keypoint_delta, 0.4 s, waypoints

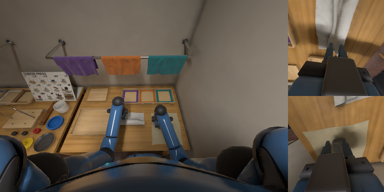R 103 771 288, -1 100 0, -1 0 100, 38. L -173 769 346, 0 100 -3, 0 -3 -100, 21. Base. Camera 857, 0 80 59, 100 0 0

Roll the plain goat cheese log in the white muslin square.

R566506448501500496501500506 L516500481499501494499501503 B500500500
